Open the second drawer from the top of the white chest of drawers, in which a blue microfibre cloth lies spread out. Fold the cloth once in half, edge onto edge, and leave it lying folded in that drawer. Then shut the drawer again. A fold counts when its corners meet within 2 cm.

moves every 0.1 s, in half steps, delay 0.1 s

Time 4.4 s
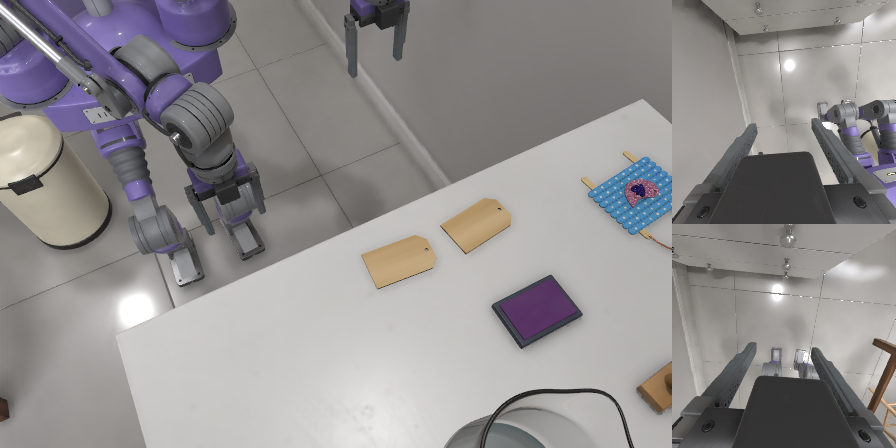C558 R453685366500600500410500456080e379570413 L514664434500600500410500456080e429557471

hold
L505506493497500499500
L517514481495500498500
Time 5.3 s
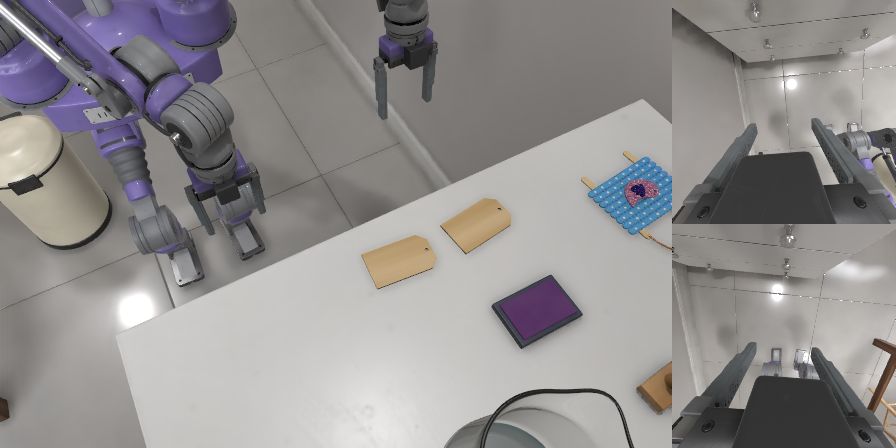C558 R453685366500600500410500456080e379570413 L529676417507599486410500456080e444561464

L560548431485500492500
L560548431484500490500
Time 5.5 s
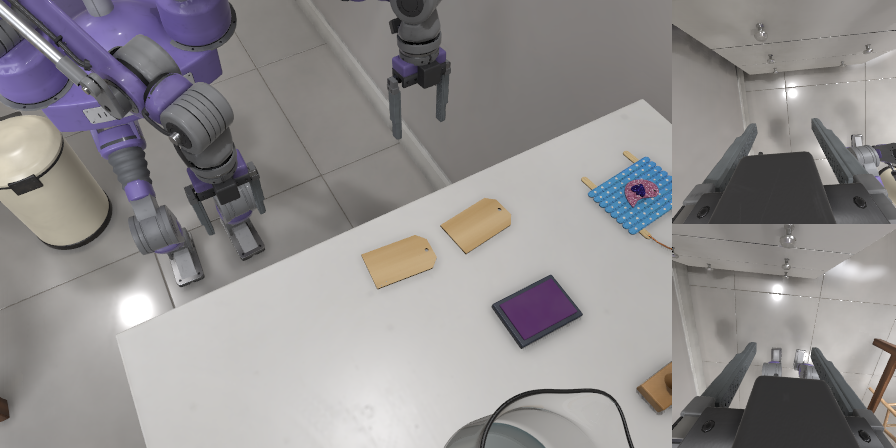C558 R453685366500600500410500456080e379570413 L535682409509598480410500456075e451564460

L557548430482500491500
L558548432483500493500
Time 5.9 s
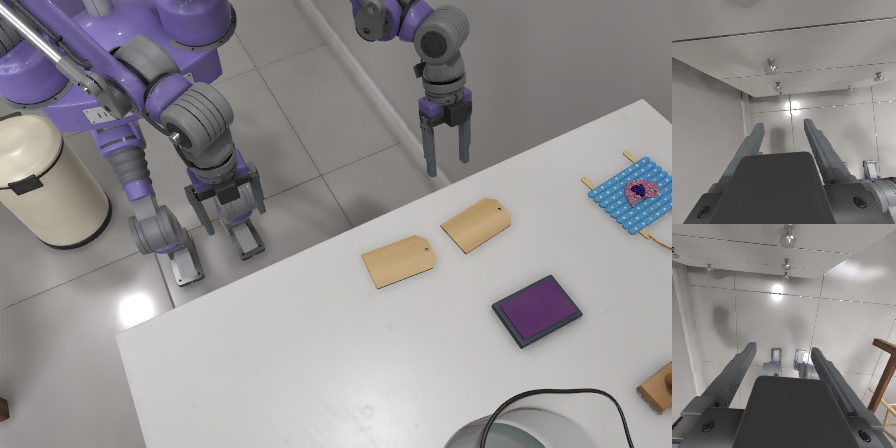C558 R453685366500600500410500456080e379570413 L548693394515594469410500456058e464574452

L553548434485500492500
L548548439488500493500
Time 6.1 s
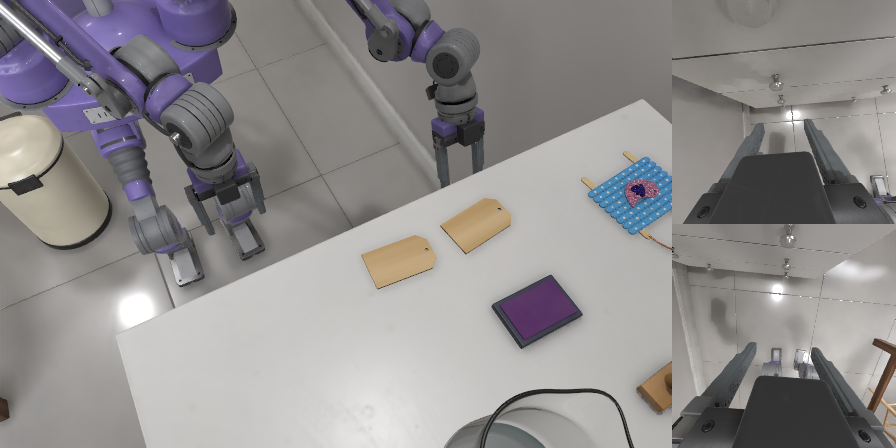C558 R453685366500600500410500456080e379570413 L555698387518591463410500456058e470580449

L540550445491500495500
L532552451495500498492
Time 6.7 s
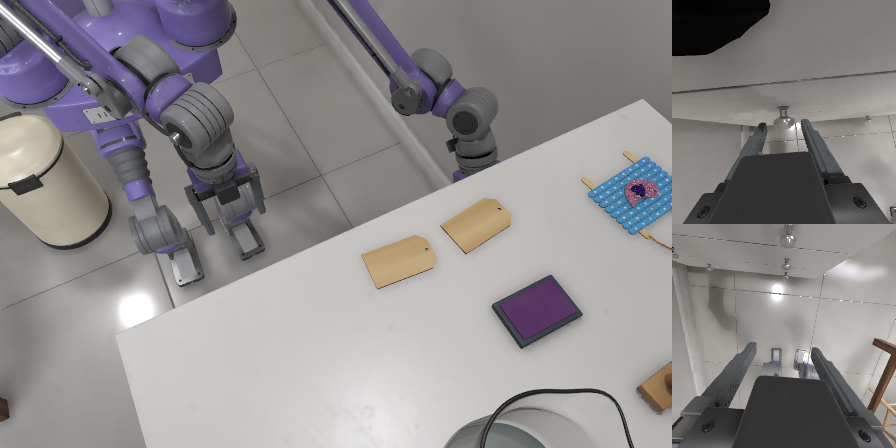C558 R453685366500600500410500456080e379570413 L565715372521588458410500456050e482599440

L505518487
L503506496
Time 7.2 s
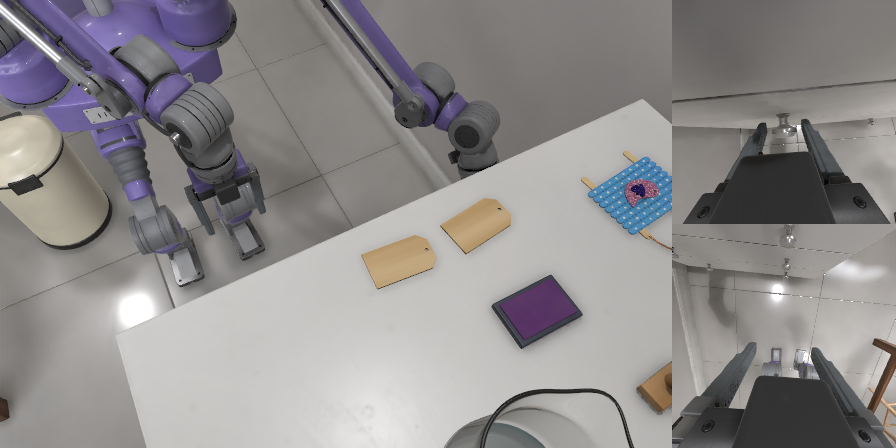C558 R453685366500600500410500456080e379570413 L566718369521588458410500456050e484603438

L500500500500500500460
L500500500500500500460
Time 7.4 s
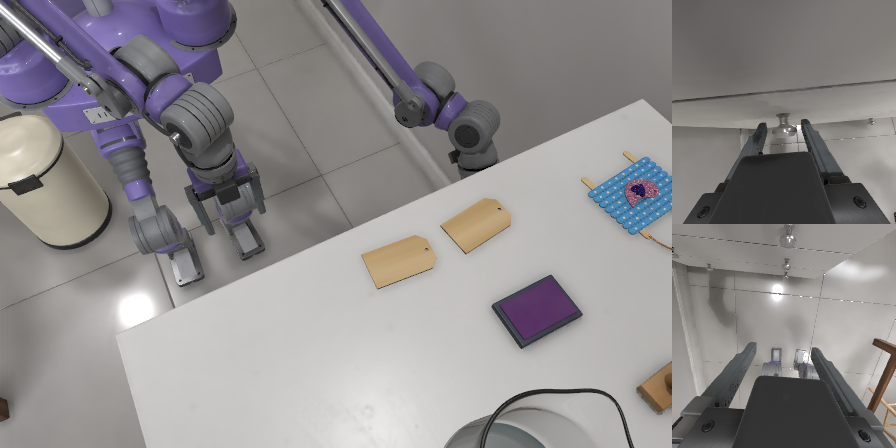C558 R453685366500600500410500456080e379570413 L566718369521588458410500456043e484603438

L500500500500500500466
hold
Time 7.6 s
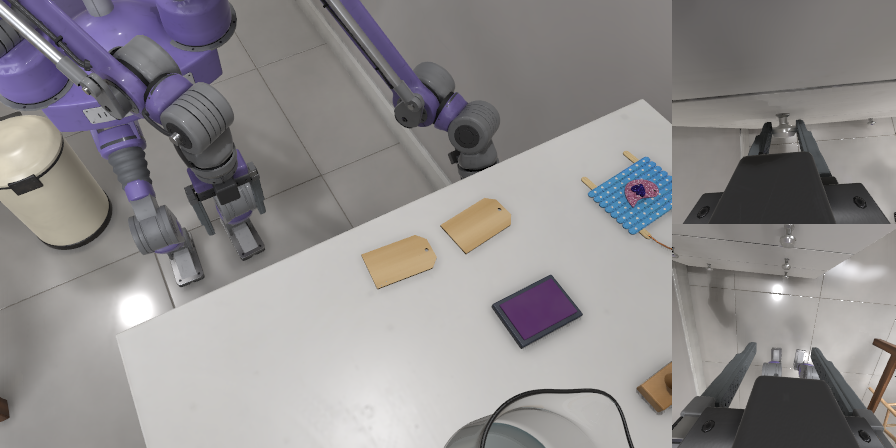C558 R453685366500600500410500456080e379570413 L566718369521588458410500456034e484603438

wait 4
L501500502
L497500508
L492500520
L484500537
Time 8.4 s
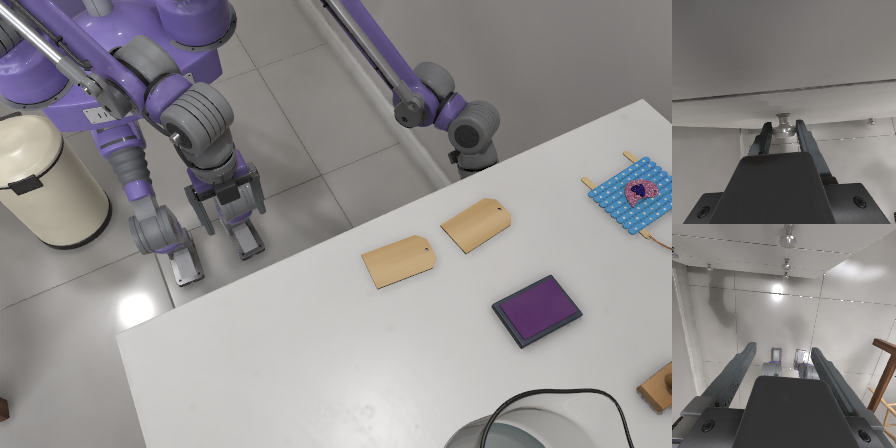C558 R453685366500600500410500456080e379570413 L566718369521588458410500456034e484603438

L475500554
L467500569
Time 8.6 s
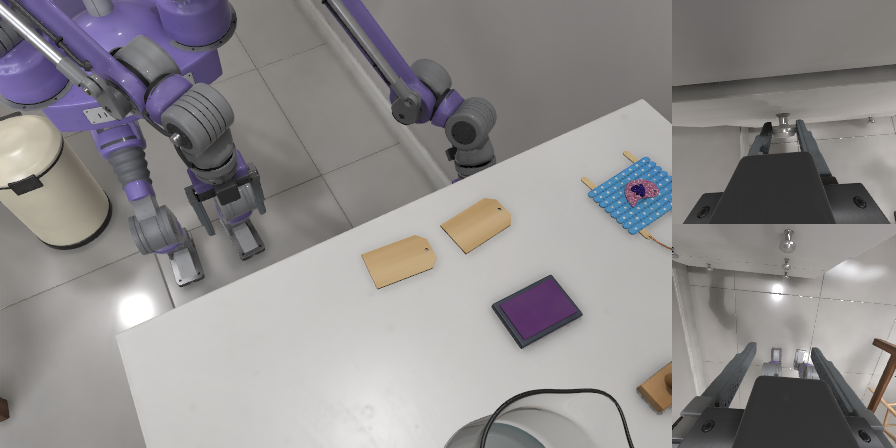C558 R453685366500600500410500456080e379570413 L565718371521588458410500456034e483601439

L463500580
L461500584504500503500
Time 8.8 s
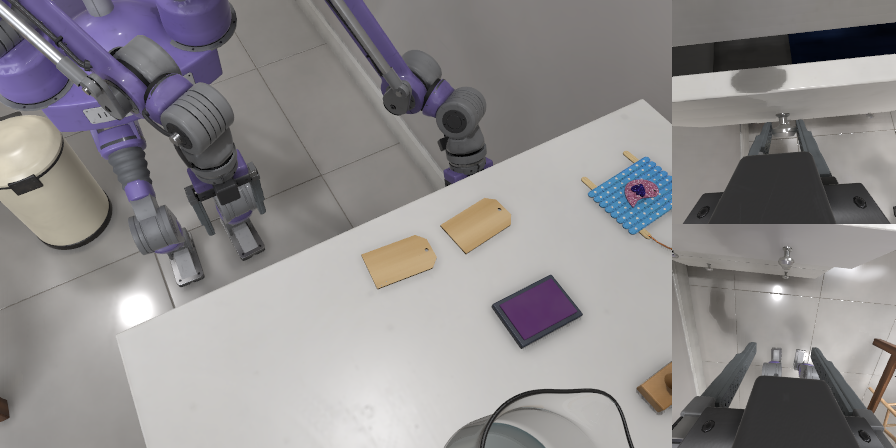C558 R453685366500600500410500456080e379570413 L561718379521588457410500456034e482597441

L460500586
L460500586505500502500
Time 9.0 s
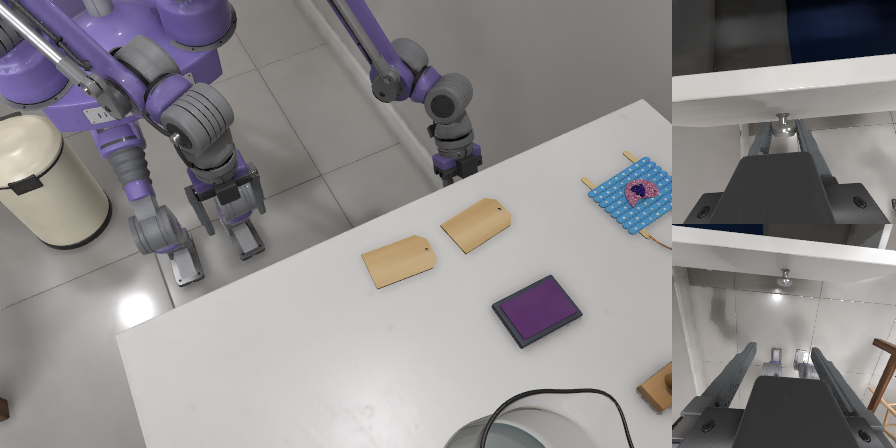C558 R453685366500600500410500456080e379570413 L557718388521588458410500456034e481593444

L460500586506500504500
L459500585506500504500
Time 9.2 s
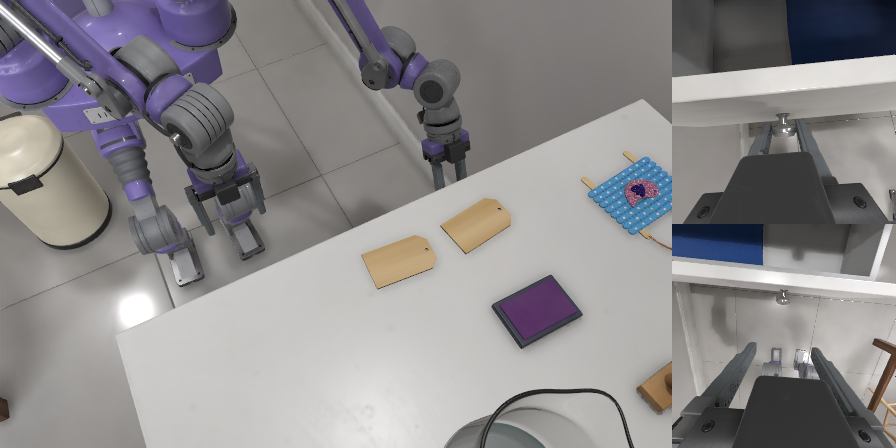C558 R453685366500600500410500456080e379570413 L552718397521589459410500456034e480590447

L460500586506500504500
L459500585
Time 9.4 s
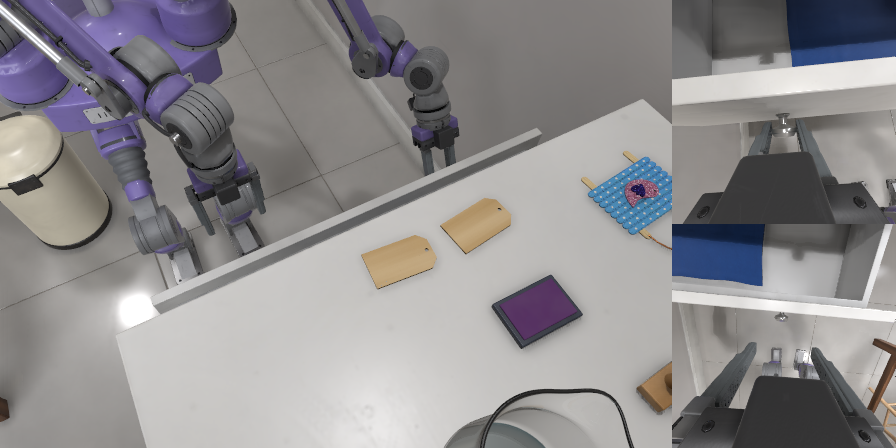C558 R453685366500600500410500456080e379570413 L548718406520590460410500456034e479587450

L461500584505500502500
L461500584506500504500
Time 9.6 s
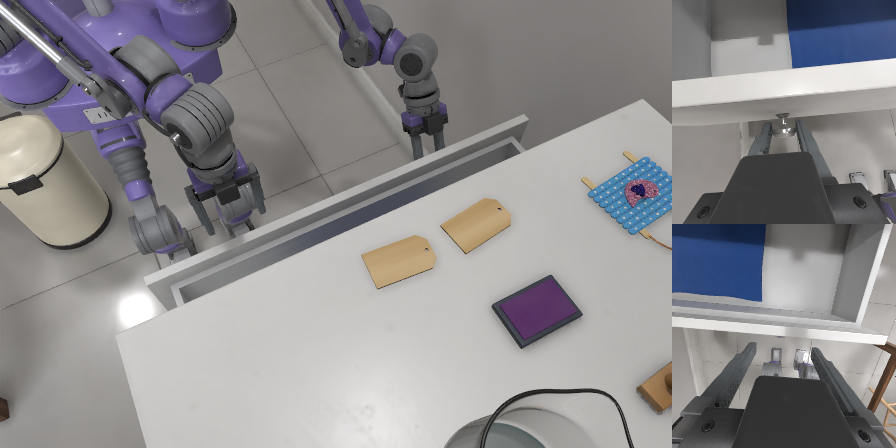C558 R453685366500600500410500456080e379570413 L543718415519590461410500456034e479585453

L461500584506498504500
L461500584
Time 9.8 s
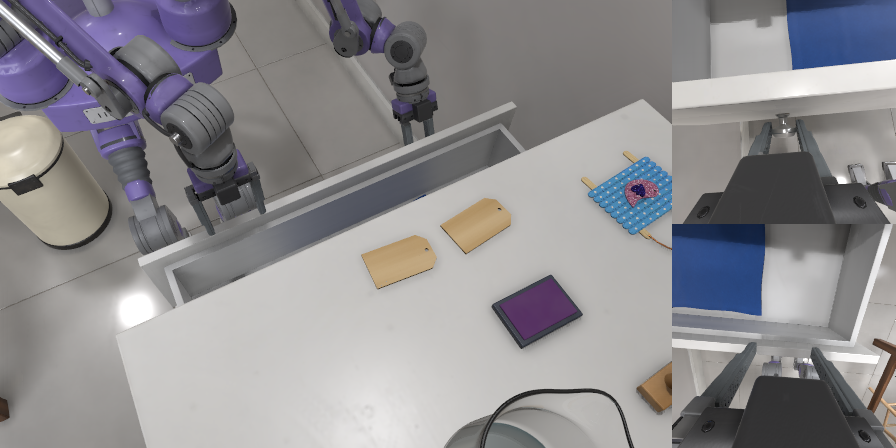C558 R453685366500600500410500456080e379570413 L539718424519591463410500456034e478583455

L462500578505500502500
L468500567506500504500
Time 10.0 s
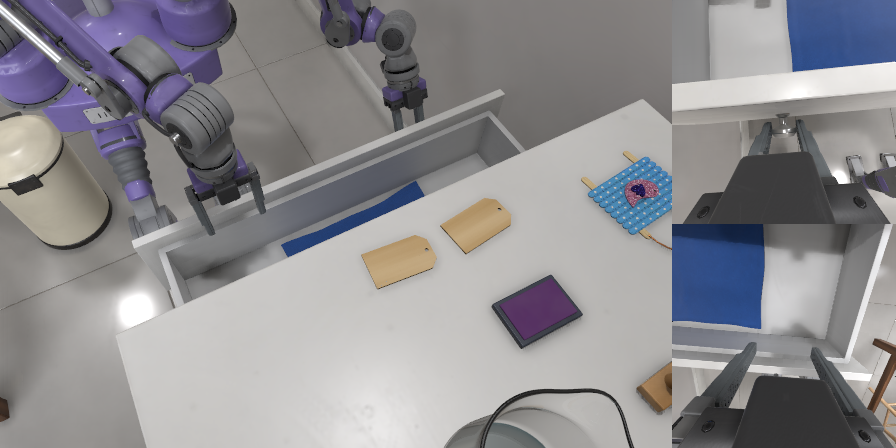C558 R453685366500600500410500456080e379570413 L535718433518591464410500456034e479581458

L474500552
L483500537
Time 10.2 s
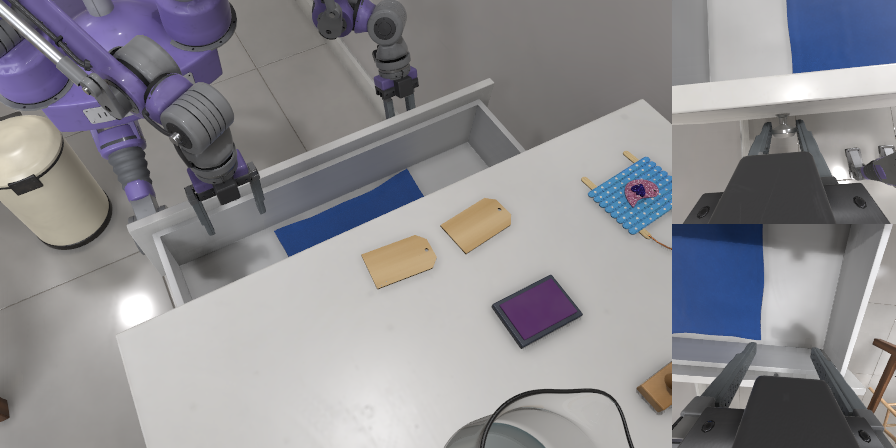C558 R453685366500600500410500456080e379570413 L531718440517592465410500456034e479581461

L489500523
hold
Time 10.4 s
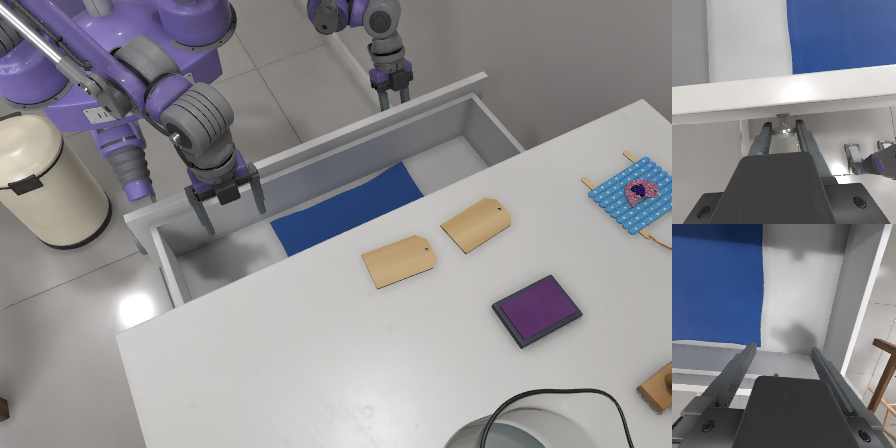C558 R453685366500600500410500456080e379570413 L529718444517592466410500456034e479580463

hold
L500500500503500501515
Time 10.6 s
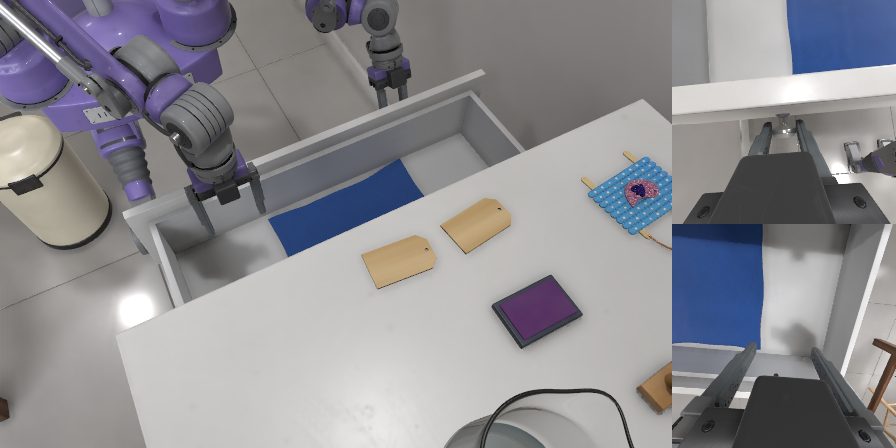C558 R453685366500600500410500456080e379570413 L528718445517592466410500456034e479580463

L500500500503500501514
hold
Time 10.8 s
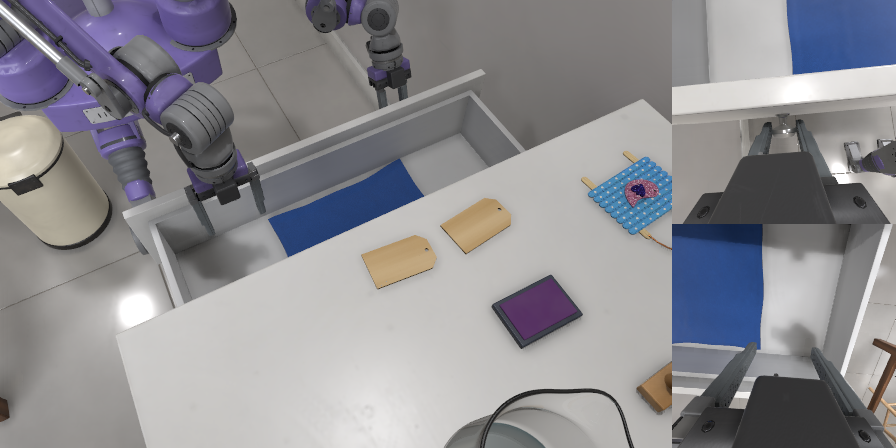C558 R453685366500600500410500456080e379570413 L528718445517593466410500456034e479580463

hold
L500500500
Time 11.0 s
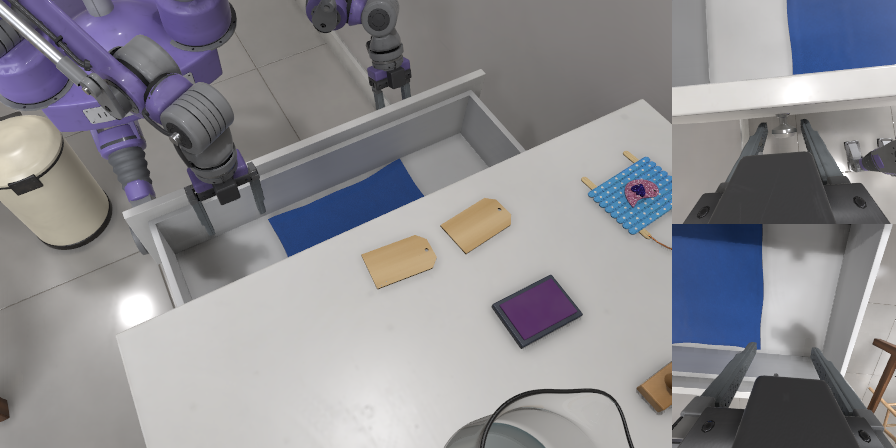C558 R453685366500600500410500456080e379570413 L528718446517593467410500456048e479580463

R502504504 L499492503
R505508506504500503500 L497480508
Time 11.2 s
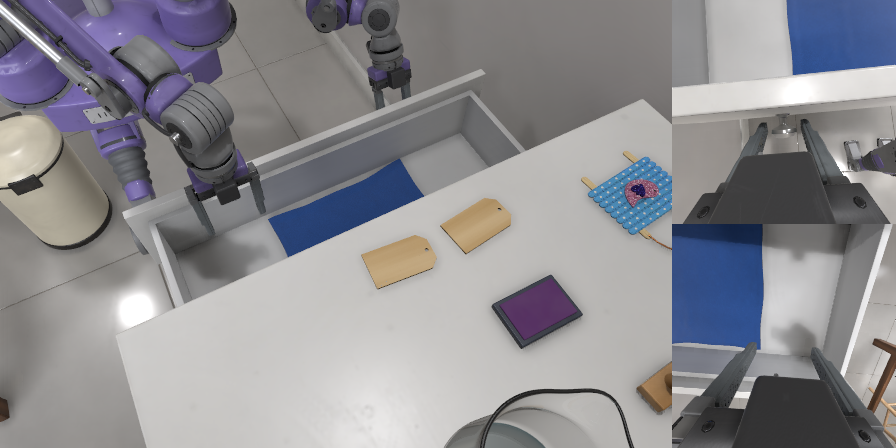C558 R453685366500600500410500456080e379570413 L528718446517593467410500456048e479580463

R511514513509500505500 L494458510501498502500
R515522517512500505500 L492434511504498503500
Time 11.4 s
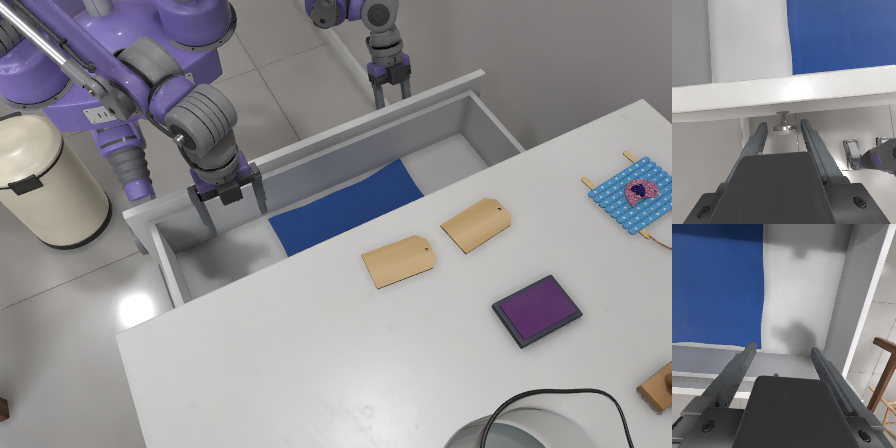C558 R454686367499600501410500456080e380571413 L528716446517593467410500456048e477578463

R517526521513500505500 L495416507509500505500
R516528523514500506460 L496406502513500505496
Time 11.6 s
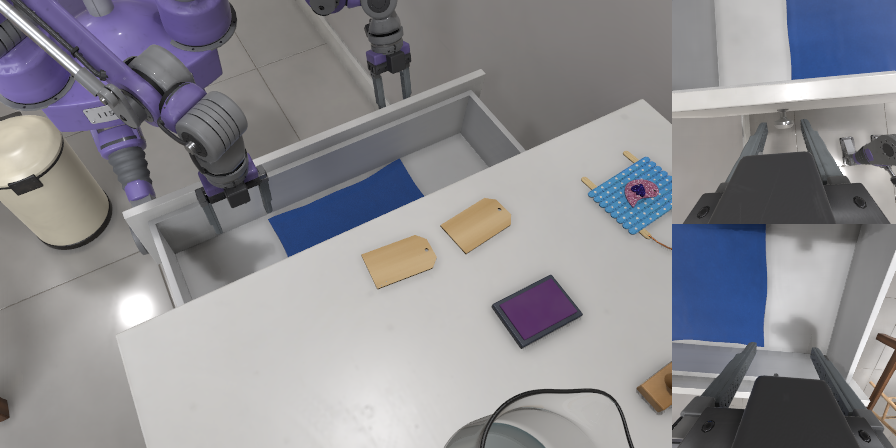C558 R456689369497600506410500456080e383573411 L527707448515594469411500455048e470572465

R518528523514500506460 L501408488517500507500
R518526523514500506460 L505416473523500511500
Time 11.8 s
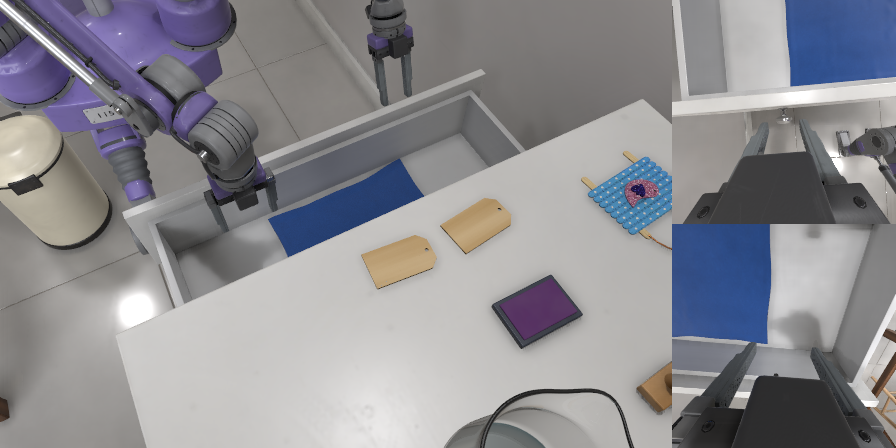C558 R458692372494599512410500456076e386576410 L527697447513596474411500455044e459566466

R519526524514500506460 L509438458527500514500
R518528523512500507471 L512464447528500513482
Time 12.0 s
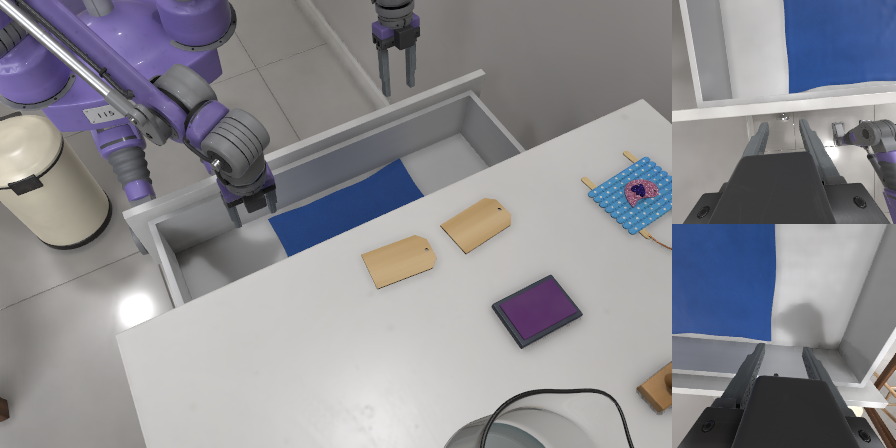C558 R459695374492598517410500456047e389579408 L527688444508598483411500455044e450562466

R518530523514500506500 L515486439529500515500
R518530523514500506500 L515498435529500515500
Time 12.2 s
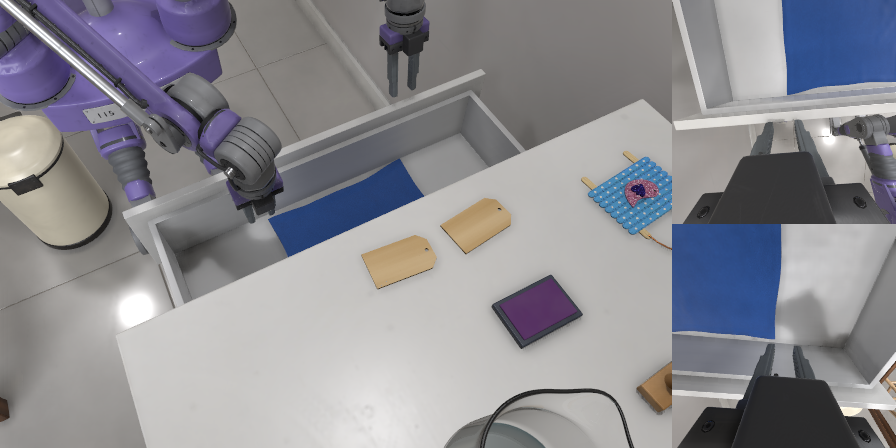C558 R461697376490597520410500456026e393582407 L528685440504600491411500455030e449562465

R516532523514500506500 L514508438531500514500
R512534525512500507500 L512518443531500514500
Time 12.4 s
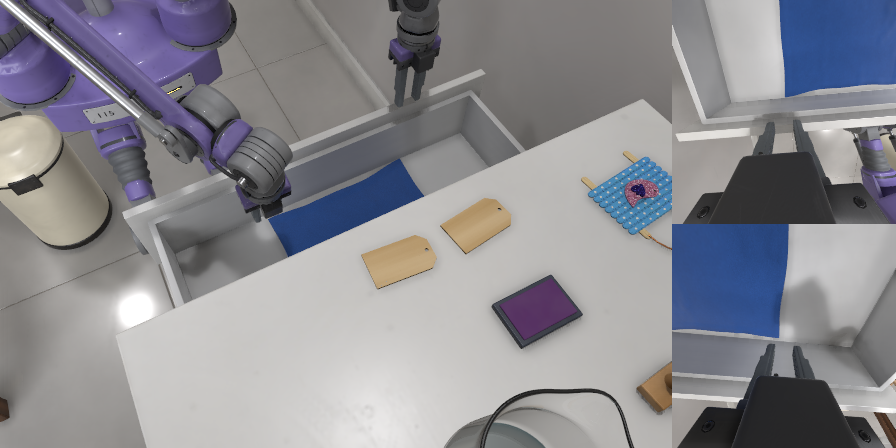C558 R463700379487596526410500456025e396586406 L530685433498600503411500455026e454565461

R510536524512500507500 L509538454528500513500
R506536522512500505500 L503560470527500514500
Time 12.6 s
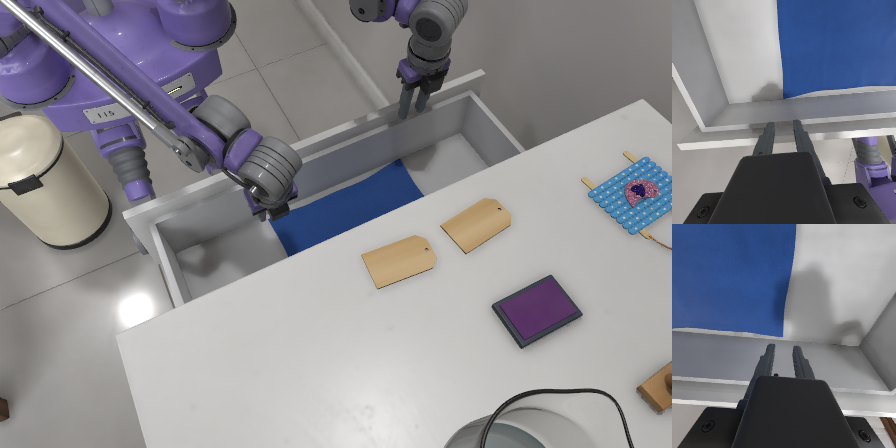C558 R464705382484594531410500455025e399590405 L532688425492598517411500455026e460570455

R501536520511500504500 L497576486524500513500
R497536517508500503500 L495586498519500511500
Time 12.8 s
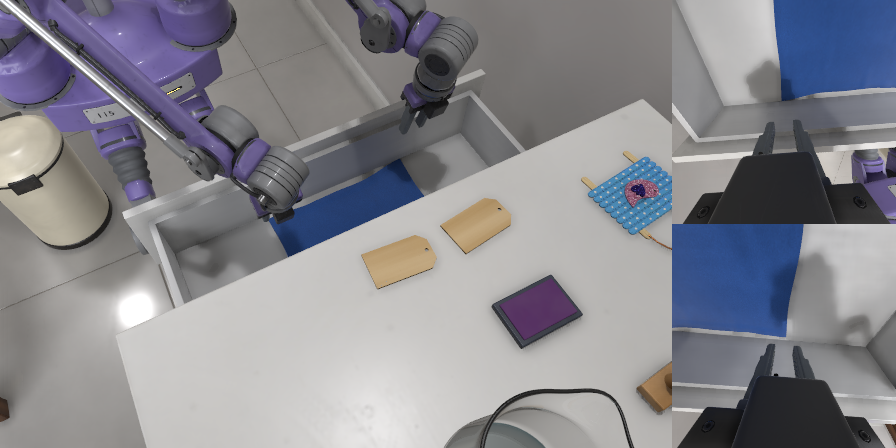C558 R465709385482592535410500455025e402594404 L532695423487595527411500455026e466576449

R494538516506500504500 L493588508515500508500
R494538514506500504500 L492586511516500506500
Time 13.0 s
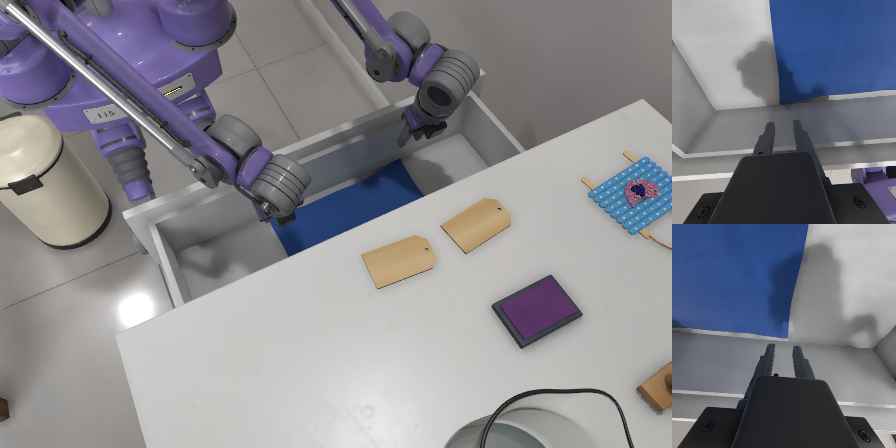C558 R464713386481591538411500455025e404597403 L531705423483593533411500455026e472584445

R495530512505500502500 L493572508514500506500
R495522509 L495552504509500505500
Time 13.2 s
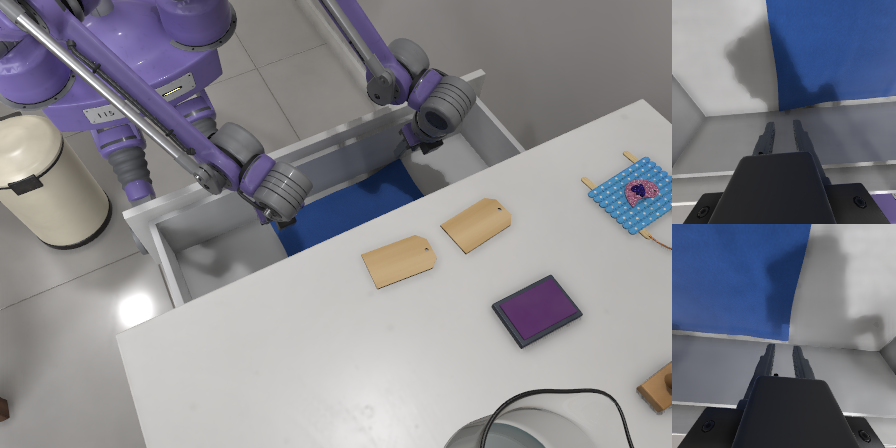C558 R464717388480590540411500455025e405600402 L530714424481590539411501455026e477591441

R496512506 L497530504504500503500
R497504504501500502500 L498512501
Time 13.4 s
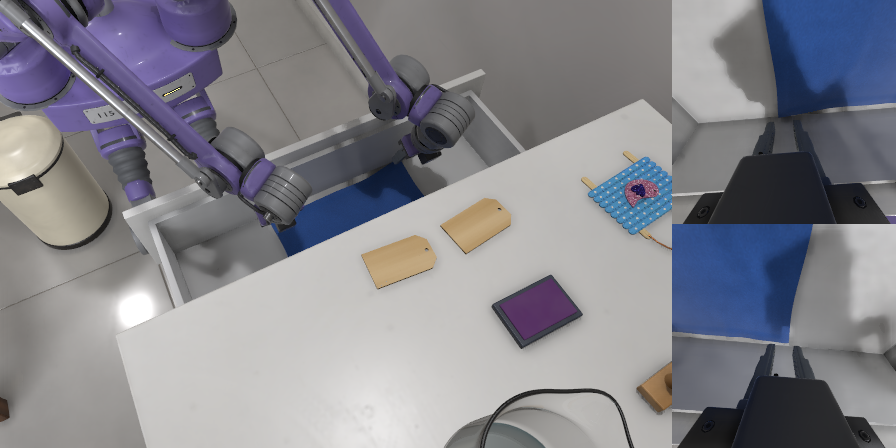C558 R463719389480589540411500455025e406602402 L530719424480589541411500455026e479596439

hold
hold
